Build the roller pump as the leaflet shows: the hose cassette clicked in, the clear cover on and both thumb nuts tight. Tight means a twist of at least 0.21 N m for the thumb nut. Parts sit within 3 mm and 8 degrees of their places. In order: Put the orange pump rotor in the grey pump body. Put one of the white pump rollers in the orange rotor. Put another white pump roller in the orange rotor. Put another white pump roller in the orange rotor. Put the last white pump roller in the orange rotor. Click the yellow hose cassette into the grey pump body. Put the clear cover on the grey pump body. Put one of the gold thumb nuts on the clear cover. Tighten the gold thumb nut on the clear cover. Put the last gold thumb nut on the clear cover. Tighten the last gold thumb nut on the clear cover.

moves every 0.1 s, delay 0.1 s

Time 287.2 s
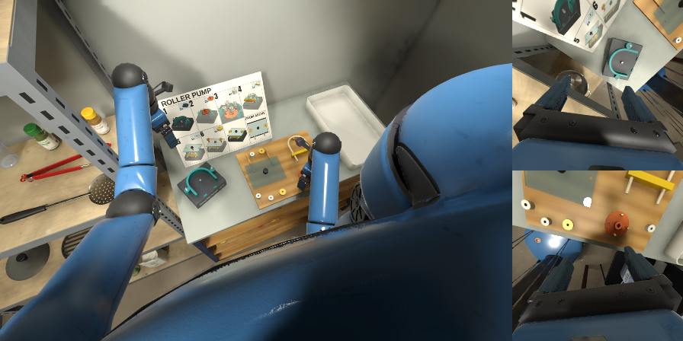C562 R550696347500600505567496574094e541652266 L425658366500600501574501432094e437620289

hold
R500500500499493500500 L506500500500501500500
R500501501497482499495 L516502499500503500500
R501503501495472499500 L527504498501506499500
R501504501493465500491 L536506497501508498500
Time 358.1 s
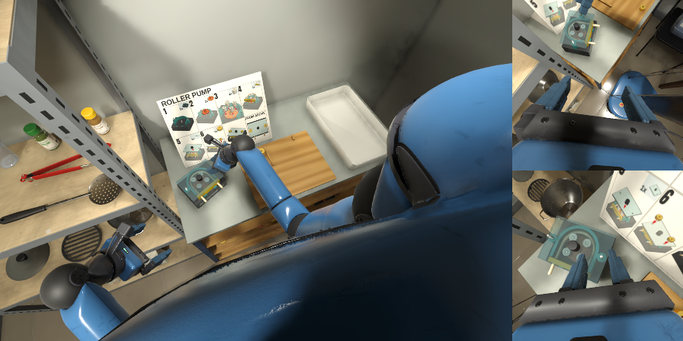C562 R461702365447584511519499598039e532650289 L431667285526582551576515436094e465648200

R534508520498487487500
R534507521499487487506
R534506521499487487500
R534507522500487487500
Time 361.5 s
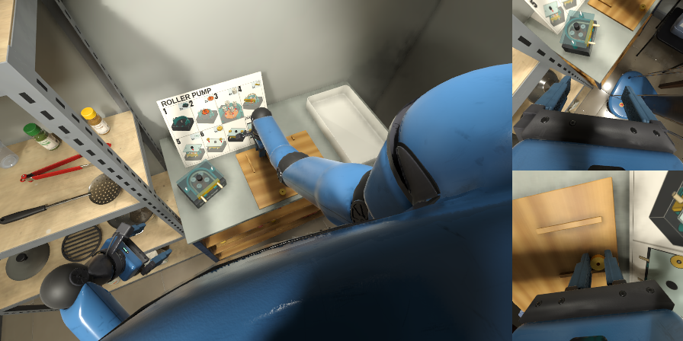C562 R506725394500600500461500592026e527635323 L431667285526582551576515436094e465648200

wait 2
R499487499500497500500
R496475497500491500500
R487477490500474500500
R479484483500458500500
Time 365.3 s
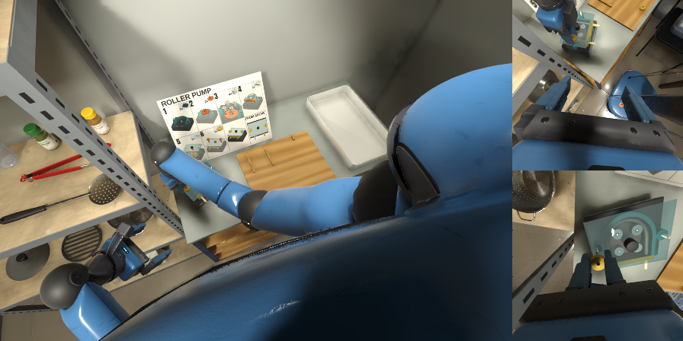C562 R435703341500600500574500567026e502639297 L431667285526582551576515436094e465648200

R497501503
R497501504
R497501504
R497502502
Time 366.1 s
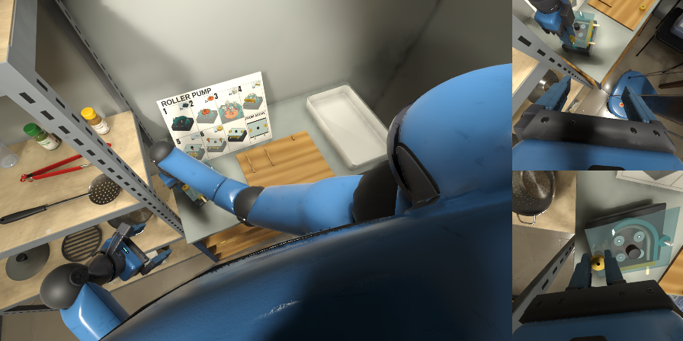C562 R433705342500600500574500567026e500637299 L431667285526582551576515436094e465648200

R500504500
R500502500
hold
hold
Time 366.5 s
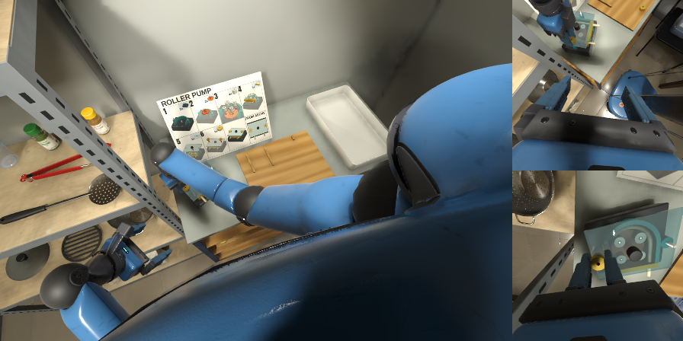C562 R433706343500600500574500567026e499637299 L431667285526582551576515436094e465648200

R501501500500523500500
R502501500500546500500
R502501500500553500500
R502501500500554500500
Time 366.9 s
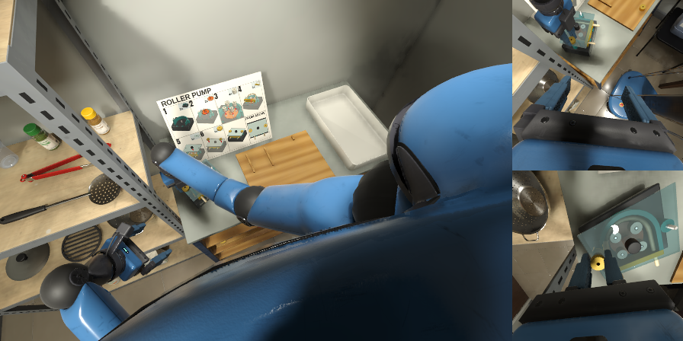C562 R433706343500600500596500529026e500637299 L431667285526582551576515436094e465648200

R502501499500554500500
R502501499500554500500
R501501498500555500500
R501501498500555500500
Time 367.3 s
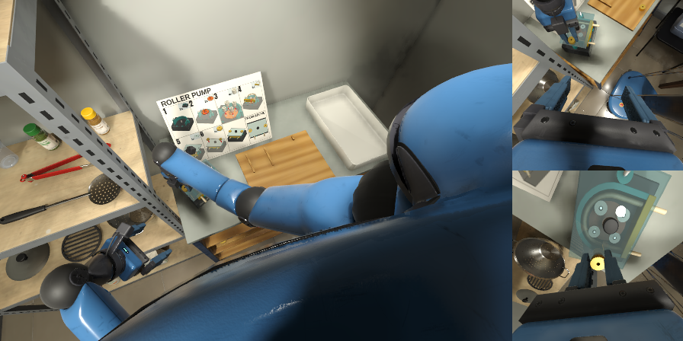C562 R434706343500600500586500449026e500638299 L431667285526582551576515436094e465648200

R500501498500554500500
R500501498500554500500
R499501497500554500500
R499501498500555500500 L499500500
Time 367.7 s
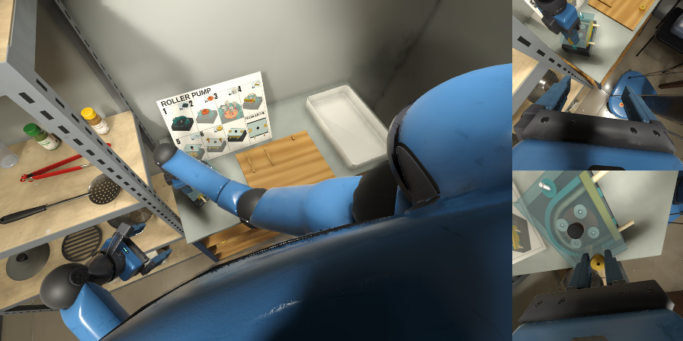C562 R435706342500600500520500402026e501639298 L430667285526582551576515436094e465648201

R498501498500555500500
R498501498500554500500
R497501498500554500500
R497501499500554500515
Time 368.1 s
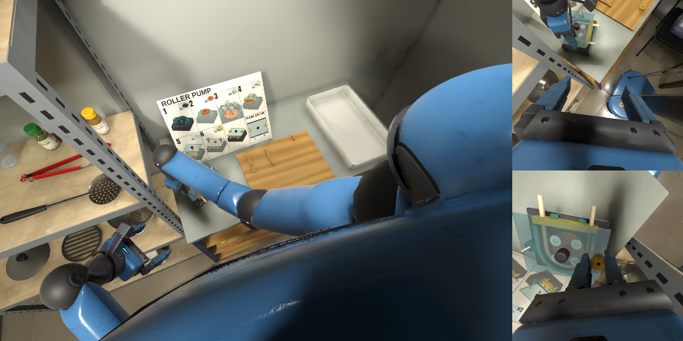C562 R435707341500600500441500419026e501639298 L430667285526582551576515436094e465648201

R497501500500554500510
R497501500500547500500
R499501501500509500500
R501500501500467500500
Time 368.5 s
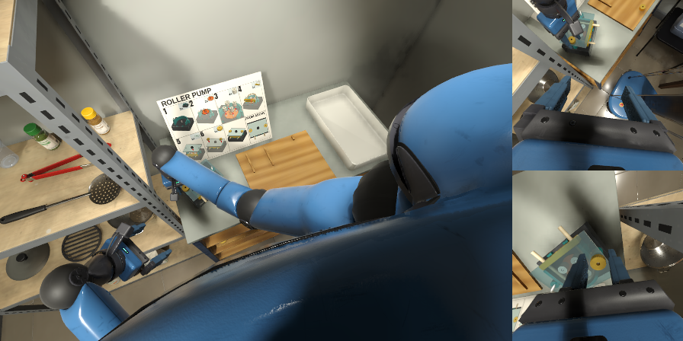C562 R434707340500600500403500475039e501638298 L431667285526582551576515436094e465648200

R502499501500449500500
R501499502500447501500
R501499502500446501500
R500500502500446500500
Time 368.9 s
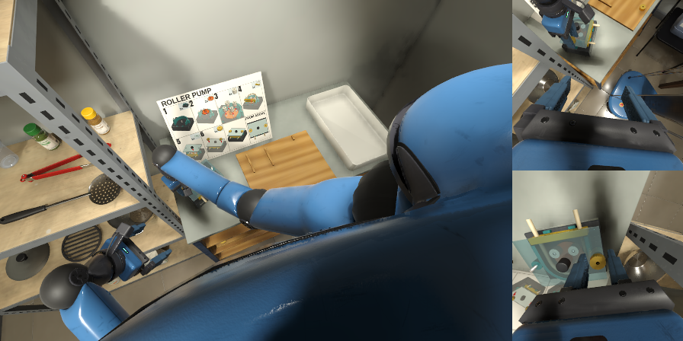C562 R434707341500600500447500415036e501638298 L431667285526582551576515436094e465648201

R499500502500447500500
R499500501500446500500
R500500500501446500500
R499500500501446500500
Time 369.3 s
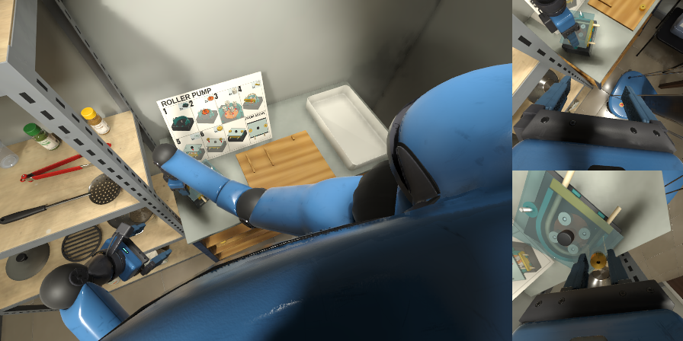C562 R434707342500600500527500404036e501638298 L431667285526582551576515436094e465648200

R499500500500446500500
R499499500500447500500
R500500500500447500500
R499500500500446500500
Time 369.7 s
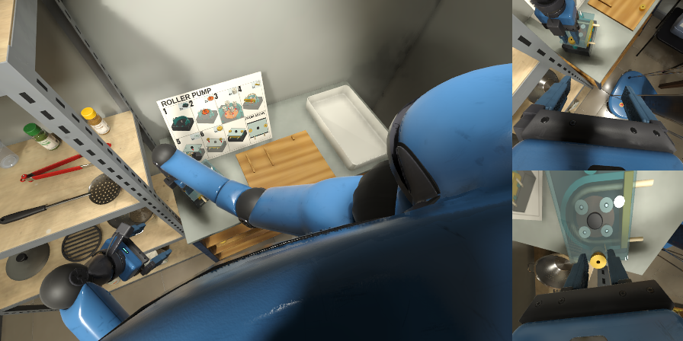C562 R434707342500600500589500454036e500638299 L431667285526582551576515436094e465648201

R499500500500446500500
R500500499500446500483
R500499499500446500500
R500499499500454500500
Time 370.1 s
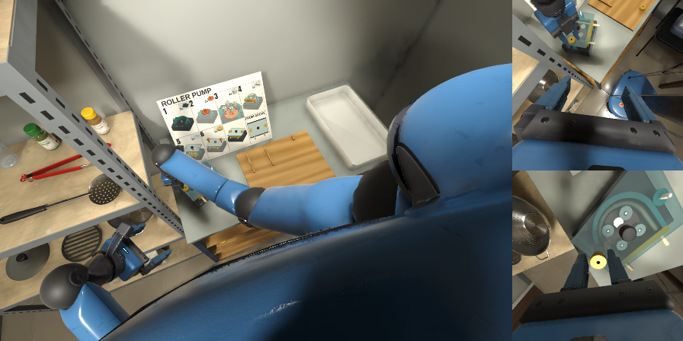C562 R434707342500600500594500535036e500638299 L431667285526582551576515436094e465648200

R500500499500493500500
R501500500500533500500
R500500499500550500500
R500500499500554500500
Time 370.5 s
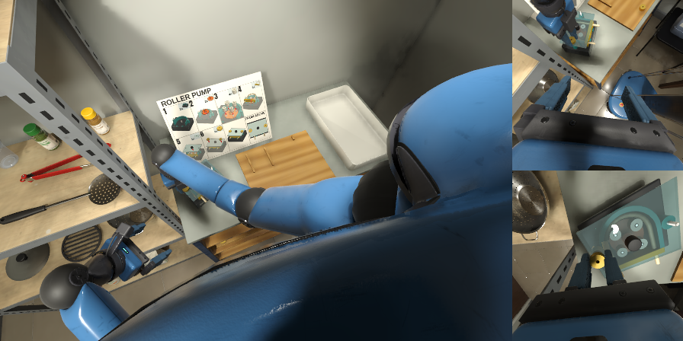C562 R434707342500600500596500529027e500638298 L431667285526582551576515436094e465648200

R500500499500554500500
R500500499500554500490
R499500499500554500500
R499500499500554500500
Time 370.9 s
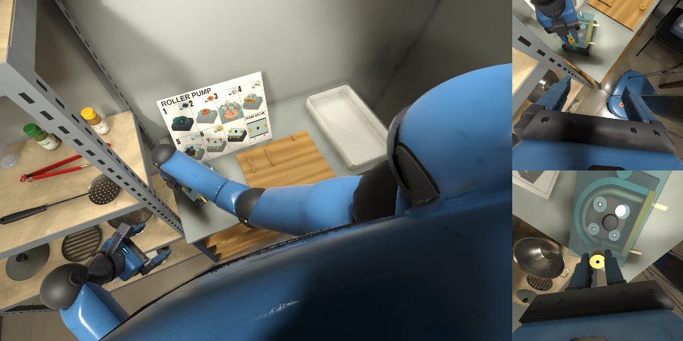C562 R434707342500600500586500448027e500638298 L430667285526582551576515436094e465648200

R499500499500554500500
R499500500500554500500
R499500500500554500500
R498500500500554500500
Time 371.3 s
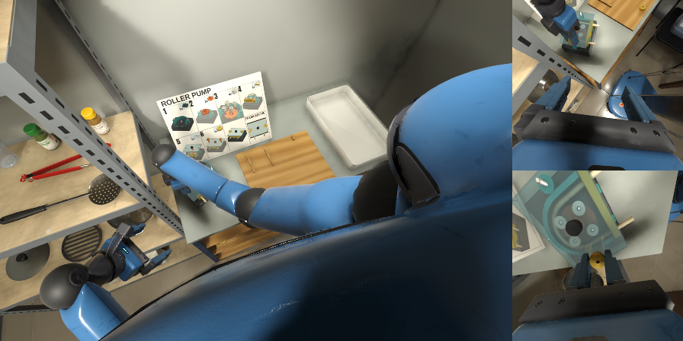C562 R434707342501600500519500402027e500638299 L430667285526582551576515436094e465648200

R498500500500553500500
R498500500500553501500
R498500501500554501500
R498500501500554500515
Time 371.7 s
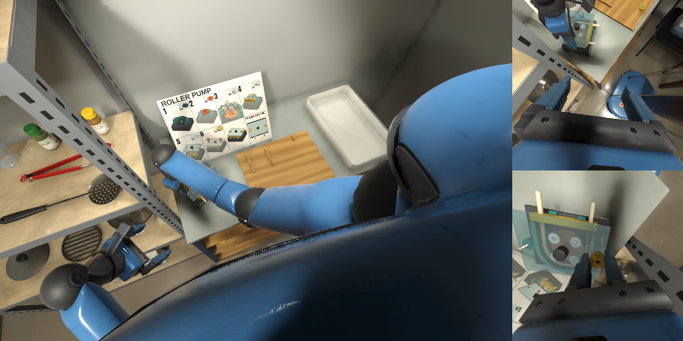C562 R434707341500600500441500419027e500638299 L430667285526582551576515436094e465648200

R499500501501554500509
R499500501501546500500
R499500501500508501500
R500500501500467500500
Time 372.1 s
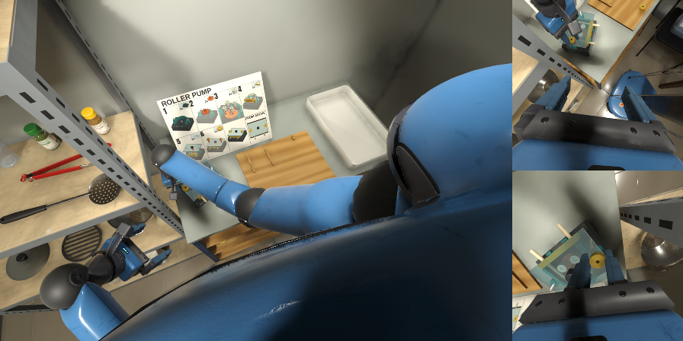C562 R434707342500600500403500475040e500638299 L431667285526582551576515436094e465648201

R501500500500449500500
R500500499500446500500
R500500499500447500500
R500499500500446500500
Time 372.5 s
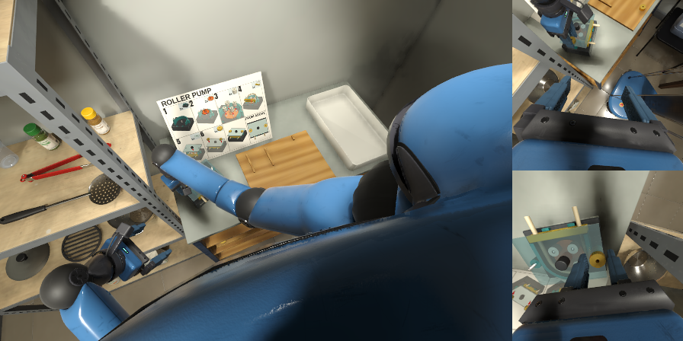C562 R434707341500600500447500415036e500638299 L431667285526582551576515436094e465648200

R500499500500446500500
R500500500500447500500
R500500500500446500500
R500500500500446500500
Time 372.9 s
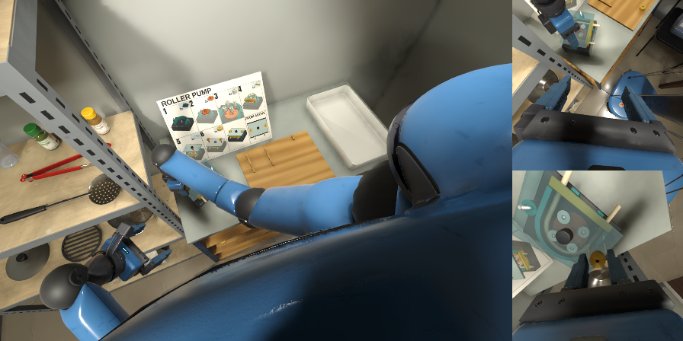C562 R434707341500600500526500404036e500638298 L431667285526582551576515436094e465648200

R500500500500446500500
R500500500500446500500
R500500500500447500500
R500500500500447500500
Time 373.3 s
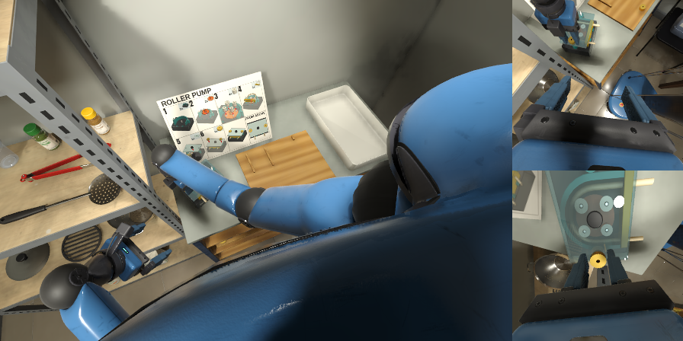C562 R434707342500600500589500455036e500638299 L431667285526582551576515436094e465648200

R500499500500446500500
R500499500500446500484
R500500500500446501500
R500500500500450501500
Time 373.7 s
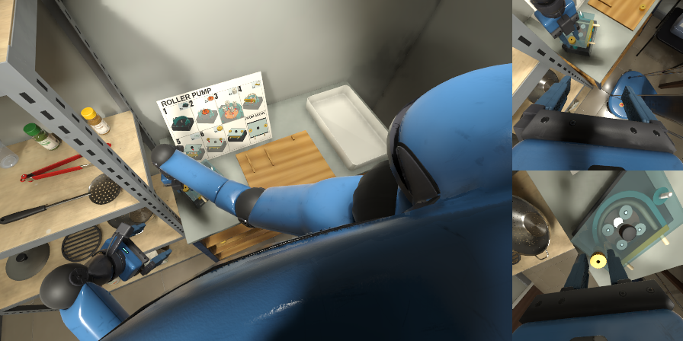C562 R434707342500600500594500535036e500638299 L431667285526582551576515436094e465648200

R501500500500470500500
R501500500500490500500
R500500499
hold
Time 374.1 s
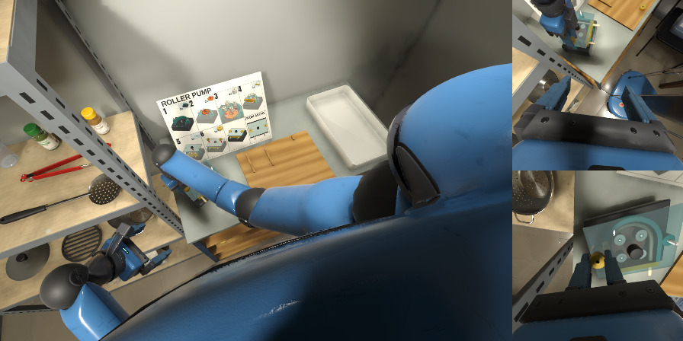C562 R434707342500600500574500567026e501638298 L431667285526582551576515436094e465648200

hold
R500500500500500500490
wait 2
R500500500500523500500
R500500500500546500500
R500500499500553500500
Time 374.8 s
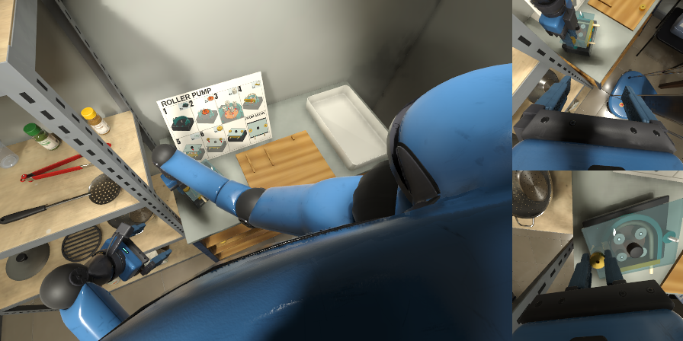C562 R434707342500600500588500547026e500638299 L431667285526582551576515436094e465648200

R500500499500554500500
R500500499500554500500
R500500499500554500500
R499500499500554500500
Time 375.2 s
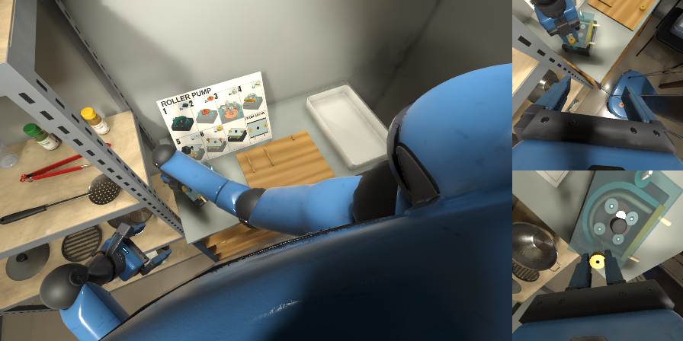C562 R434707342500600500594500467026e500638298 L431667285526582551576515436094e465648200

R499500499500554500500
R499500500500553500500
R499500500500553500500
R499500500500554500500
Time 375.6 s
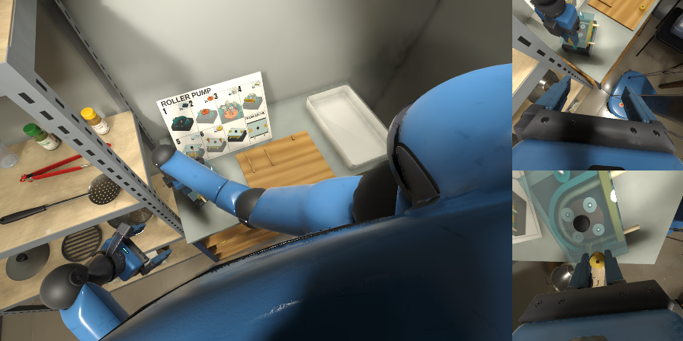C562 R434707342500600500540500408026e500638298 L430667285526582551576515436094e465648200

R499500500500554500500
R499500500500554500500
R498500500500554501500
R498500500500554500500
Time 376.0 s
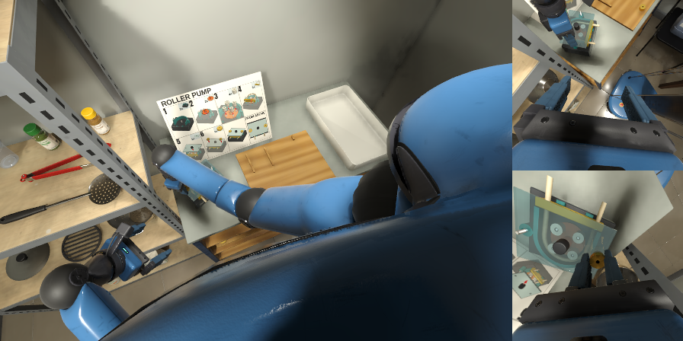C562 R434707341501600500459500409026e500638298 L430667285526582551576515436094e465648201

R499500501500554500515
R499500501500554501510
R499500501501546500500
R499500501501508500500
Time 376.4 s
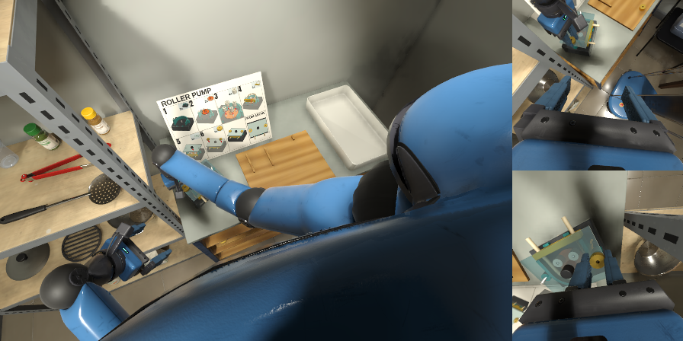C562 R434707341500600500405500468029e500638299 L431667285526582551576515436094e465648201

R500500500500467500500
R500499500500449500500
R500499500500446500500
R500500500500446500500
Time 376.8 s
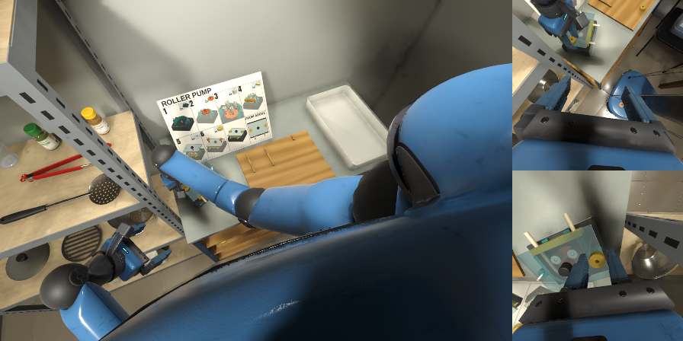C562 R434707341500600500430501428036e500638298 L431667285526582551576515436094e465648200

R500500500500446500500
R500500500500447500500
R500500500500447500500
R501500500500446500500
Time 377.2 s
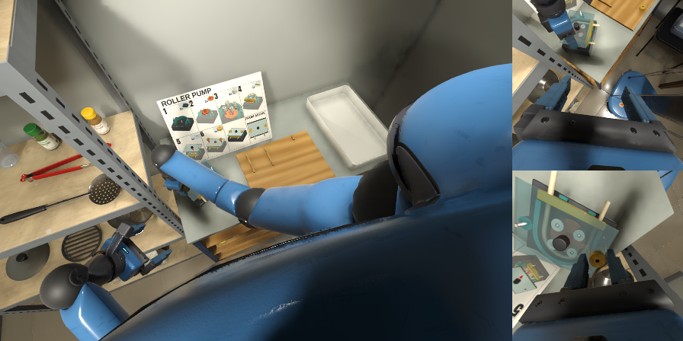C562 R434707341500600500506500400036e500638298 L431667285526582551576515436094e465648200

R501500500500446500500
R500500500500446500500
R500499500500446500500
R500499500500446500500
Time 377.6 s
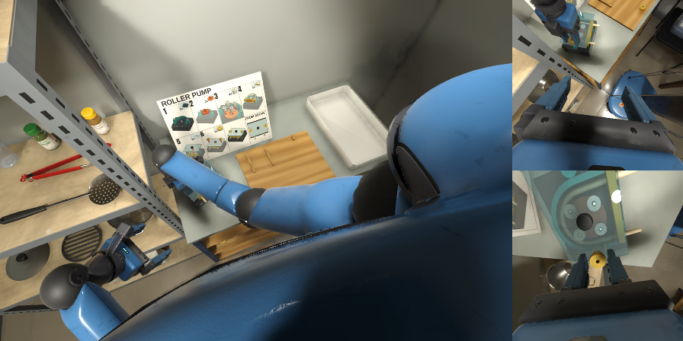C562 R434707342500600500578500437036e500638298 L431667285526582551576515436094e465648200

R500500500500447500500
R500500500500447500500
R500500500500446500483
R500500500500446500500
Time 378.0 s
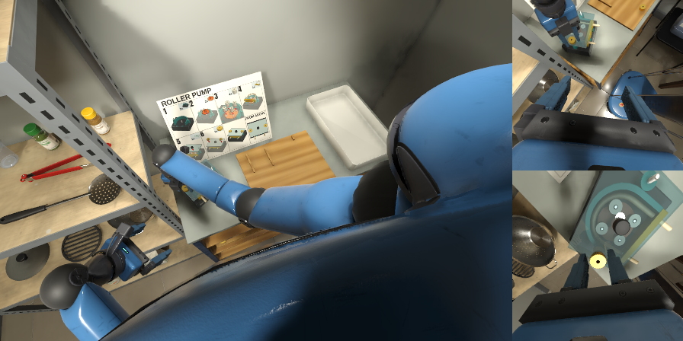C562 R434707342500600500599500515036e500638299 L431667285526582551576515436094e465648200

R500499500500454500500
R500499500500492500500
R500499500500533500500
R500499500500551500500
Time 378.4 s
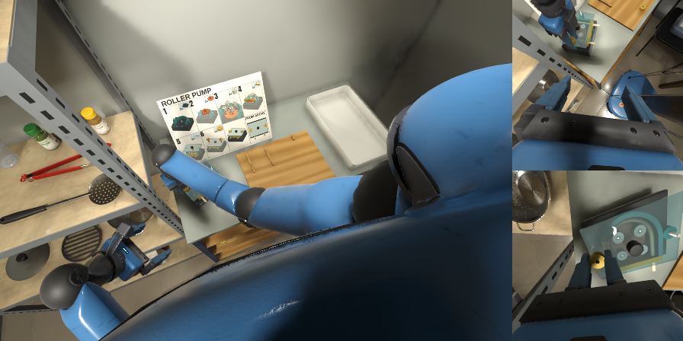C562 R434707342500600500588500547027e500638299 L431667285526582551576515436094e465648200

R500499499500554500500
R500499499500554500490
R500499499500554500500
R499499500500554500500
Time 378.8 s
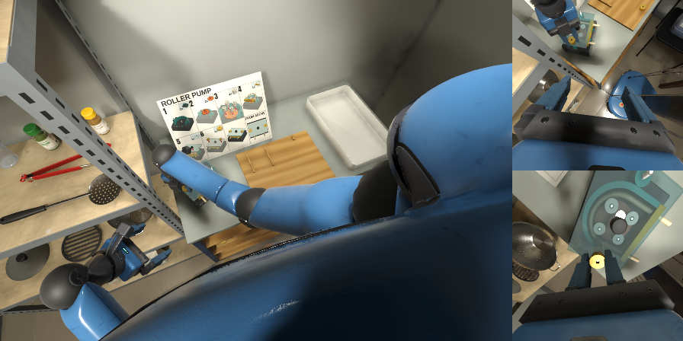C562 R434707341500600500594500467027e501638298 L431667285526582551576515436094e465648200

R499499500500553500500
R499499500500553500500
R499499500500554500500
R499499500500554500500
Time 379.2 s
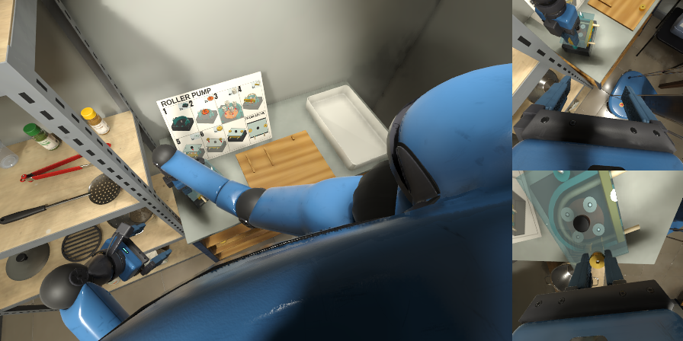C562 R434707342500600500540500408027e500638298 L430667285526582551576515436094e465648201

R499499500500554500500
R499499500500554500500
R499499500500554500500
R499499500500553500500
